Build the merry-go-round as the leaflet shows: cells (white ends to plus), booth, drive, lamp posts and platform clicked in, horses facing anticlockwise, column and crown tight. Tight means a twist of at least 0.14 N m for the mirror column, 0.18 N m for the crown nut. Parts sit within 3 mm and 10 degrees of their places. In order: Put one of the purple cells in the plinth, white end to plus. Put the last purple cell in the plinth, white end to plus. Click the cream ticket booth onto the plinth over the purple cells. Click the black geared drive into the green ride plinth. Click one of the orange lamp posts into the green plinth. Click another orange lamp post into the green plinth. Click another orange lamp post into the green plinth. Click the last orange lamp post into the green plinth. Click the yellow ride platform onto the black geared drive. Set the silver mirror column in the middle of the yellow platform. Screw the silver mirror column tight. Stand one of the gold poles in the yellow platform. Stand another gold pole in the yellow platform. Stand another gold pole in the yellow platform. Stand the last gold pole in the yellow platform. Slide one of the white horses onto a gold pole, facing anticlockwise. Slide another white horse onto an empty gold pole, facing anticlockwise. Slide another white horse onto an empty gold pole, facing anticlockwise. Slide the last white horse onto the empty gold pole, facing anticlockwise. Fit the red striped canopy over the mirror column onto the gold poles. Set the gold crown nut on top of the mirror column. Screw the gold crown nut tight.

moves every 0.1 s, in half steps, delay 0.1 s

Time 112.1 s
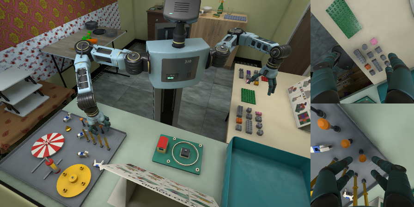C544 R425684386506600503592493539042t518471631i519529631m481529631r481471631e406605454 L658654443499600499554500416112t519566631i519434631m481434631r481566631e628606513

R500492498
R502472498
R508448493
R529428486
R556422474
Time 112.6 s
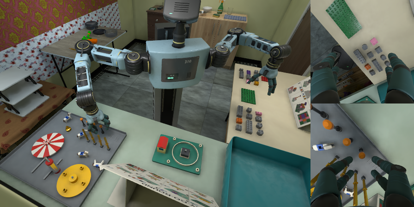C544 R426680386506600503592493539042t518471631i519529631m481529631r481471631e406605455 L658654443499600499554500416112t519566631i519434631m481434631r481566631e628606513

R588428464500498500500
R613444456500498502500
R629462453500496502500
R639478452
